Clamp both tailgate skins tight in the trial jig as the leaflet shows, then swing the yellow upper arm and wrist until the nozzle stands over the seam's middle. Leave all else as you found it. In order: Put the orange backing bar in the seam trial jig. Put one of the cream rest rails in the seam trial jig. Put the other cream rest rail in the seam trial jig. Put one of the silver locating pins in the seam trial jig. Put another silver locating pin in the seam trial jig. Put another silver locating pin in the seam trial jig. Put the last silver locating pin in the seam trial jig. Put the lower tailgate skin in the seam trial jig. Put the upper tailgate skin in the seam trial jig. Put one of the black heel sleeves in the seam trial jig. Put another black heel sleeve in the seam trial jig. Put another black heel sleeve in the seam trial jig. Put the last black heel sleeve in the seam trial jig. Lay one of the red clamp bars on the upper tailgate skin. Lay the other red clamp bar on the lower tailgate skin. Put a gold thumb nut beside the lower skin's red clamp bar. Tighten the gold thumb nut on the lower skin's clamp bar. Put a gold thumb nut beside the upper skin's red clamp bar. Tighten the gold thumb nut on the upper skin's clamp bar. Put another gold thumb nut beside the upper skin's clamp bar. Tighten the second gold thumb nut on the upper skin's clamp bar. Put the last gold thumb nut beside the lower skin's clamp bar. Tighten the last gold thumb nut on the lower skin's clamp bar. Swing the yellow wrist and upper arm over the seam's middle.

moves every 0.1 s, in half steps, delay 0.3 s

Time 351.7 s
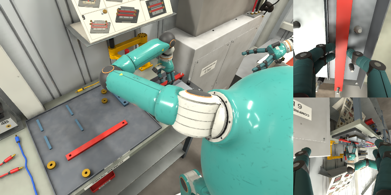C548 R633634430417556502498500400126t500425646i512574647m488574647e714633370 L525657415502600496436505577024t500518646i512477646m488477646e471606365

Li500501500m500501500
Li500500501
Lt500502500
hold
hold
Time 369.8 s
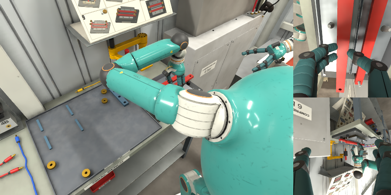C548 R633634430417556502498500400126t500425646i512574647m488574647e714633370 L536651403502600497437504577018t500519645i512483647m488484646e472605366

hold
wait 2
L500498500
L500500500
L500502500
L500502500
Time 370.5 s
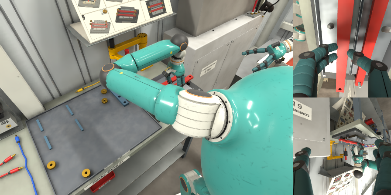C548 R633634430417556502498500400126t500425646i512574647m488574647e714633370 L536652403502600497437504577018t500519645i512484647m488484646e472605366

L500502500
L500502502
L500502502
L502502500
L502504500
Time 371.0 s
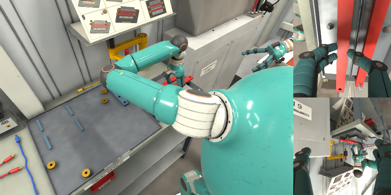C548 R633634430417556502498500400126t500425646i512574647m488574647e714633370 L536654403502600497437504577018t500519645i512484647m488484646e472606366

L500504500
L498504500
L498502500
L500502500
L502502500
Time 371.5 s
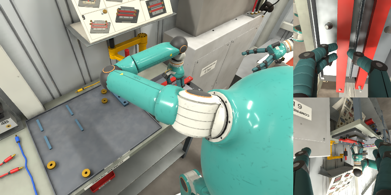C548 R633634430417556502498500400126t500425646i512574647m488574647e714633370 L536655403502600497437504577018t500519645i512484647m488484646e472607365

hold
L500498498
hold
L500496500
L500500500t500484494i500514495m500514495
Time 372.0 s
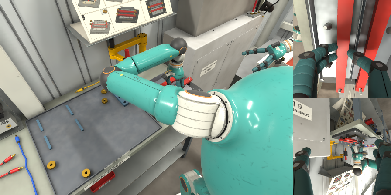C548 R633634430417556502498500400126t500425646i512574647m488574647e714633370 L536657404502600497437504577018t500519645i512484647m488484646e472607365

Lt500494498i500505498m500505498
Lt500501500i500499500m500499500
Lt500502500i500498500m500498500
Lt500503500i500497500m500497500
Lt500503500i500496500m500496500
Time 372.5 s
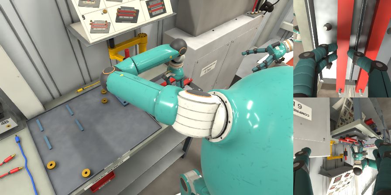C548 R633634430417556502498500400126t500425646i512574647m488574647e714633370 L536658403502600497437504577019t500520645i512483647m488483647e472608365

L500500500
Li500495500m500496500
Lt500501500
hold
Li500499500
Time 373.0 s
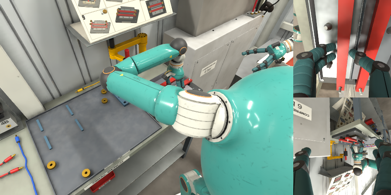C548 R633634430417556502498500400126t500425646i512574647m488574647e714633370 L536657403502600497437504577028t500524645i512479647m488479647e472607365

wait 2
L500498500t500504500i500498500m500498500
L500494500
L500488500m500498500
L498482500
L494478497
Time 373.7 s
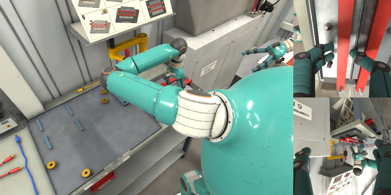C548 R633634430417556502498500400126t500425646i512574647m488574647e714633370 L536656403502600497437504577034t500526645i512475647m488475647e472607365

L487478494t500499500
L473480489502500500500
L460484483502502500500
L451490479
L443492480502500500500
